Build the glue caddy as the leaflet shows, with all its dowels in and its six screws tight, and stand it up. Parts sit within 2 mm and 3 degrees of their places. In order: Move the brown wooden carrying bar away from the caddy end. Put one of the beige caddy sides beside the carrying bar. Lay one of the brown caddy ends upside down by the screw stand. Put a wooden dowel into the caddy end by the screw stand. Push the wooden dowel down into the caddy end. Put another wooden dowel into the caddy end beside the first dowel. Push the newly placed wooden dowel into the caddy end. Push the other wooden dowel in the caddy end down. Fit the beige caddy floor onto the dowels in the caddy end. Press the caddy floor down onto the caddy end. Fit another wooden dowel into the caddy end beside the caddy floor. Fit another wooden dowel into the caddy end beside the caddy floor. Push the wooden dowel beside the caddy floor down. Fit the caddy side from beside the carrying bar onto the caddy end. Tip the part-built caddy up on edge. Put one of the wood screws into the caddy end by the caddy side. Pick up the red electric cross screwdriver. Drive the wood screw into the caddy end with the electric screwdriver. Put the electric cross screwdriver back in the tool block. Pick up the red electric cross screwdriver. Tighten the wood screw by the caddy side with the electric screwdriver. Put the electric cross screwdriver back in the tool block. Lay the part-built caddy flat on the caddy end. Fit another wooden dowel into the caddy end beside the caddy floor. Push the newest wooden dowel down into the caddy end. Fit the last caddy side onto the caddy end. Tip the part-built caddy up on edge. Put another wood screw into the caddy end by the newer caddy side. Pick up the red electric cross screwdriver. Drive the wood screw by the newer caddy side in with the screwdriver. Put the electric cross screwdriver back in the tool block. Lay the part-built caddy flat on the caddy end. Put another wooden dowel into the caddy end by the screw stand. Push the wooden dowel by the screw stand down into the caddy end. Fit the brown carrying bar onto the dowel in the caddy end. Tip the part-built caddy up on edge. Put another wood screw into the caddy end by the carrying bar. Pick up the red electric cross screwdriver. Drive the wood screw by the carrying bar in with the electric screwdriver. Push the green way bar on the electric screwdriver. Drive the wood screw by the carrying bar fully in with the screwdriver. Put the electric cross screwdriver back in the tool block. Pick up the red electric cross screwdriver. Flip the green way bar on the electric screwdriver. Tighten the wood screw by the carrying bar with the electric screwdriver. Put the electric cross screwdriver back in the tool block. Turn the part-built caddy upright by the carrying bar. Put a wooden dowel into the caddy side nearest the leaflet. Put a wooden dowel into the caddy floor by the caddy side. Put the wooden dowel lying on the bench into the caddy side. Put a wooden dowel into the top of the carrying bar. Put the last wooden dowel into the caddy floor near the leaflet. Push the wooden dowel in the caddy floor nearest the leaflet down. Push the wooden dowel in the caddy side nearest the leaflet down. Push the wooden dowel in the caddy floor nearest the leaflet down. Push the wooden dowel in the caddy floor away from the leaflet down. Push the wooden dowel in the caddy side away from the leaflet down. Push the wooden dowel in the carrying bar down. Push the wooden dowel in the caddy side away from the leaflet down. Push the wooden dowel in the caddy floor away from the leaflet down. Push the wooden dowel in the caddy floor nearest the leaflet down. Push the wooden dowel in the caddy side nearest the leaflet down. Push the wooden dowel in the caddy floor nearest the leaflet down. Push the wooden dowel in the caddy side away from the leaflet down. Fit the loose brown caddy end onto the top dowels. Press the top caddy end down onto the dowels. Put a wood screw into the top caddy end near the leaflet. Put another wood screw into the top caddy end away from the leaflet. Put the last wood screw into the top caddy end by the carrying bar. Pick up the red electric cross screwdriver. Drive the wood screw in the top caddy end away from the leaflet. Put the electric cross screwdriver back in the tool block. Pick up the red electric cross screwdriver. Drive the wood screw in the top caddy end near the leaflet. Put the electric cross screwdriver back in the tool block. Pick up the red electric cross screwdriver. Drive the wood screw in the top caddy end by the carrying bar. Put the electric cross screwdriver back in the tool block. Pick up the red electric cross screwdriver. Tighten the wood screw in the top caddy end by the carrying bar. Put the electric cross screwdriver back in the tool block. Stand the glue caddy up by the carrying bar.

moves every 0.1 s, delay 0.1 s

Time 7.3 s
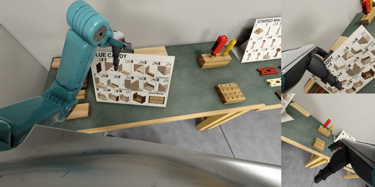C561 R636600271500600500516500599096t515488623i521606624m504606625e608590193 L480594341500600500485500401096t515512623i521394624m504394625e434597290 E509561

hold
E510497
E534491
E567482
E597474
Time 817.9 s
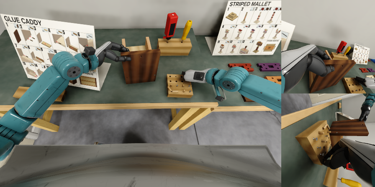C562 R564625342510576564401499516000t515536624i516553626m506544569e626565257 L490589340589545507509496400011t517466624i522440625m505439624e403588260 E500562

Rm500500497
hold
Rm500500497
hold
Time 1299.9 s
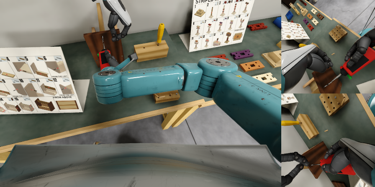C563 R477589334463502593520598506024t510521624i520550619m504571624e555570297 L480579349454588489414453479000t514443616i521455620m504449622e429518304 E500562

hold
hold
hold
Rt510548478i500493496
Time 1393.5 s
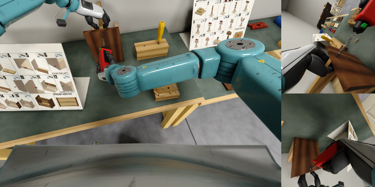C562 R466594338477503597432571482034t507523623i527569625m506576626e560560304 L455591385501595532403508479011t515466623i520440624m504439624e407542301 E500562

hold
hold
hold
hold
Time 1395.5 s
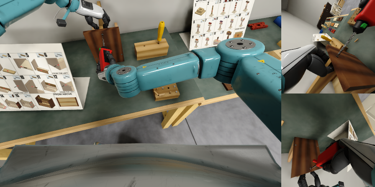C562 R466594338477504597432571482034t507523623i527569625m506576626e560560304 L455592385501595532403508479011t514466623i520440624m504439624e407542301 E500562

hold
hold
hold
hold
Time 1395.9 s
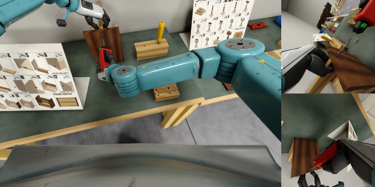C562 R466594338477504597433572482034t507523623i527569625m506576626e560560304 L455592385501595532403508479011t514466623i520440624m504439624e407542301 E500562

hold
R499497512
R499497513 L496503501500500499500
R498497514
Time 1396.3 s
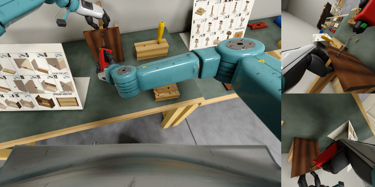C562 R466593338477504597433571482034t507523623i527569625m506576626e560560304 L455591385501595532403508479011t514466623i520440624m504439624e407542301 E500562

R498497515 L496504500500500499500
R499497516 L496504500500500498500
R499497517e502495502
Re501495502
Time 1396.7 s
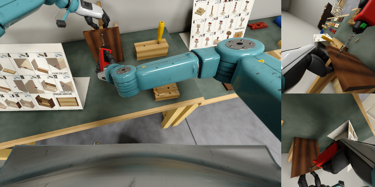C562 R466593339477504597432571482034t507523623i527569625m506576626e560560304 L455591385503594533403511479011t514466623i520440624m504439624e407543301 E500562

hold
hold
hold
hold
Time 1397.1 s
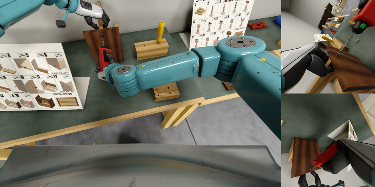C562 R466593339477504597433572482034t507523623i527569625m506576626e560559304 L455591385503594533403511479011t514466623i520440624m504439624e407542301 E500562

hold
hold
hold
hold
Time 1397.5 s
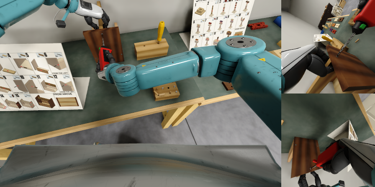C562 R466593339477504597433572482034t507523623i527569625m506576626e560559304 L455591385503594533403511479011t514466623i520440624m504439624e406542300 E500562

Lt507462481
hold
hold
hold
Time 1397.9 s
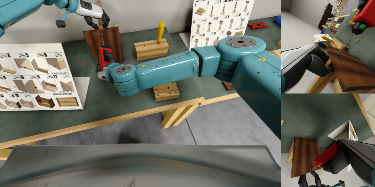C562 R466593339477504597433572482034t507523623i527569625m506576626e560559304 L455591385503594533403511479011t514466623i520440624m504439624e406542300 E500562

hold
hold
hold
L496504501
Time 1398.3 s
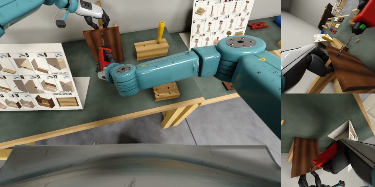C562 R466593339477504597433572482034t507523623i527569625m506576626e560559304 L455591385503594533403511479011t514466624i520440624m504439624e406542300 E500562

hold
hold
Lt508462480
hold
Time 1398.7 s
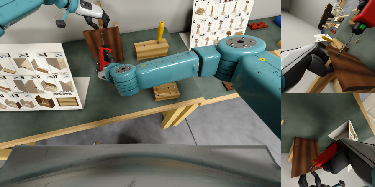C562 R466593339477504597433572482034t507523623i527569625m506576626e560559304 L455591385503594533403511479011t514466624i520440624m504439624e406542301 E500562

hold
hold
hold
hold
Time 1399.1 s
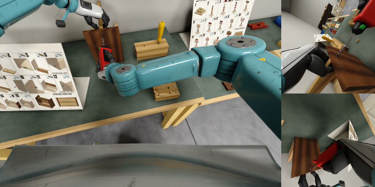C562 R466593339477504597433572482034t507523623i527569625m506576626e560559304 L455591385503594533403511479011t515466623i520440624m504439624e406542301 E500562

hold
hold
hold
hold
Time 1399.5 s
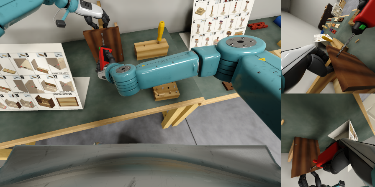C562 R466593339477504597433572482034t507523623i527569625m506576626e560559304 L455591385503594533403511479011t515466624i520440624m504439624e406542301 E500562

hold
hold
hold
R499497515
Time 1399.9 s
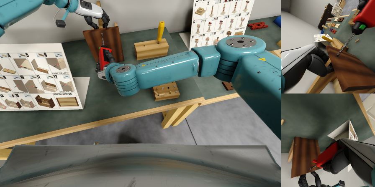C562 R466593339477504597433572482034t507523623i527569625m506576626e560559304 L455591385503594533403511479011t515466624i520440624m504439624e407542300 E500562

hold
R499496516
R499496517
hold
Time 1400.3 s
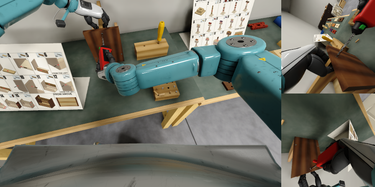C562 R466593340477504597433572482034t506523623i527569625m506576626e560559305 L455591385503594533403511479011t515466624i520440624m504439624e406542301 E500562

hold
hold
hold
hold
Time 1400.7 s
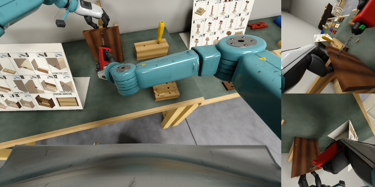C562 R466593340477504597433572481034t506524623i528569625m506576626e559558305 L455591385503594533403511479011t515466624i520440624m504439624e406542301 E500562

hold
hold
hold
hold
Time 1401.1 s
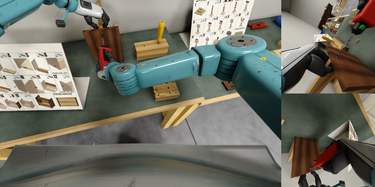C562 R466593340477504597433572482034t506524623i528569625m506576626e559558305 L455591385503594533403511479011t515466624i520440624m504439624e406542301 E500562

hold
hold
hold
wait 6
R500498512 L498504500
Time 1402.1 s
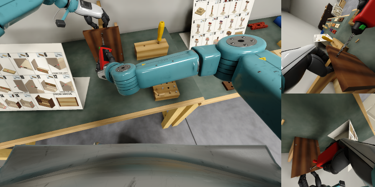C562 R466593340477504597433572481034t506524623i528569625m506577626e559558305 L455591385503594533403511479011t515466624i520440624m504439624e406542301 E500562

R499499508 L499503499
R499500505 L499501499
R499500502 L500500499
R500499500
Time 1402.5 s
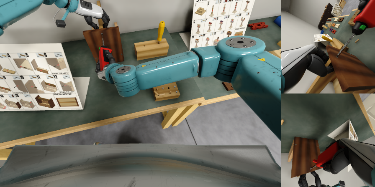C562 R466593339478503597432571482034t507523623i528569625m506576626e560560304 L455591384503594533403511479011t515466624i520440624m504439624e406542300 E500562

R501498497
R503498493
R504498488
R504499485
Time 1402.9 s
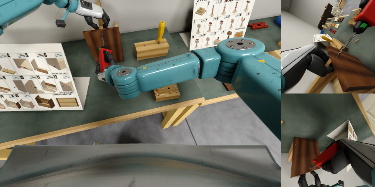C562 R467593336478503597432571483034t508523623i527570625m505576626e561560303 L455591384503595532403510479011t515466624i520441624m504439624e406542299 E500562

R502500485 L500499499
R502500487
R502500490
Rt510545479
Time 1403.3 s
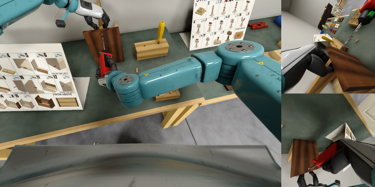C562 R468593330478502597432571482034t508523623i527570625m505576626e561562302 L455591384503595532403511479011t515466624i520441624m504439624e406542299 E500562

R500499498
R500499499
hold
R501499500500500501500t511544481i493472489
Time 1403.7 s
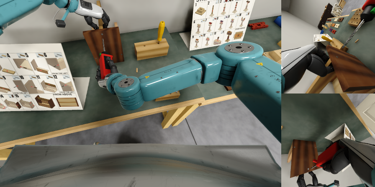C562 R468593329478502597432571483034t507523623i527569625m505576626e561562302 L455591384503595532403510479011t515466624i520441624m504439624e406542299 E500562

R502499499499500504500t510541483i493473490m500479493
R505500499498500507500t510540484i494474490
R508502499498500510500t509539485m500480494
R510503500497499513500t509538486i496475491m500481494
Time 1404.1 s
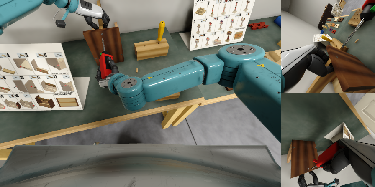C562 R469593329478503597428567482035t507523623i524570625m505576626e564564302 L455591384503595532403511479011t515466624i520441624m504439624e406542299 E500562

R512504500497499515500t509537486
R512503501497500516500e525515488
R512502500497500515500
R511501500497499515500t508536487i497476492
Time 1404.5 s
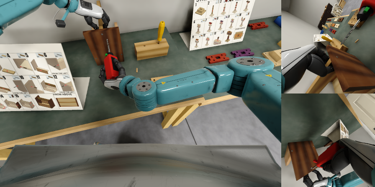C562 R474595330477502597414546478035t507523623i523570625m505576626e576572296 L455591384503595532403510479011t515466624i520441624m504439624e406542299 E500562

R511502500497499516500
R512501501497500516500
R512501501497500515500
R512501501497500515500
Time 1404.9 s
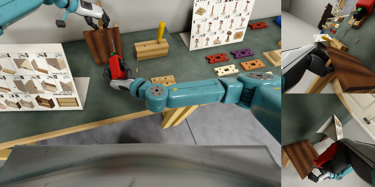C562 R479596330476501597406524476035t506523623i523570625m505576626e585580288 L455591384503595532403511479011t515466624i520441624m504439624e406542299 E500562

R510501500495501514500
R507500500494503513500
R504498501493504513500t507536487m500482495
R503498502492504512500
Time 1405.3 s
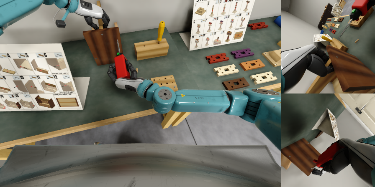C562 R483596331478504597403502478035t506523623i523570625m505576626e588587279 L455591384503595532403511479011t515466624i520441624m504439624e406542299 E500562

R504497503492504512500
R505496503492505513500e500509490
R506496503492505513500
R506496504492505512500
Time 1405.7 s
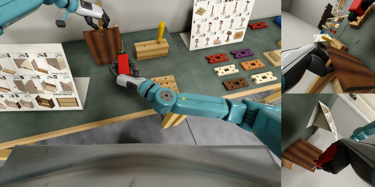C562 R485596332482512598403484484035t506523623i523570625m505576626e588590276 L455591384503595532403511479011t515466624i520441624m504439624e406542299 E500562

R506496504492505512500
R506496504492504513500t506536487i497477492
R506496504492504513500
R507496504493505512500
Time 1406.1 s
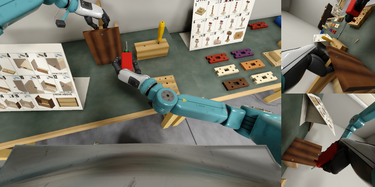C562 R488595334486522597408462495035t505523623i523570625m505576626e587595270 L455591384503595532403511479011t515466624i520441624m504439624e406542299 E500562

R508495504493505512500
R508495505492505512500
R508494506491505512500
R508493507491505511500
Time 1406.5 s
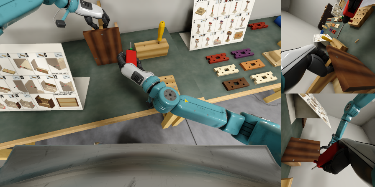C562 R492593336488531594416446507035t504523623i523570625m505576626e586598266 L455591384503595532403510479011t515466624i520441624m504439624e406542299 E500562

R506489509490505508500
R503486511487506505500
R501484513486506503500e493487525
R501485513486506503500
